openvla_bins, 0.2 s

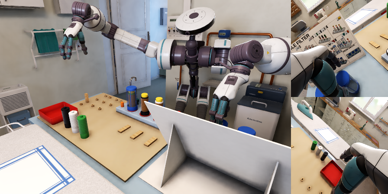R -377 -237 986, 2 92 38, -38 36 -85, 119, tips 21 -13 152, 30 130 154, 6 130 154. L 281 78 671, 2 92 38, 64 -31 70, 72, tips 21 -12 153, 30 -104 155, 6 -105 154. Base. Camera 479, -2 -92 -38

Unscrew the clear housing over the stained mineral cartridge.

128 128 128 128 128 128 255 128 128 128 128 128 128 128 128 128 126 108 122 128 128 128 155 128 128 128 128 128 128 128 128 128 128 128 128
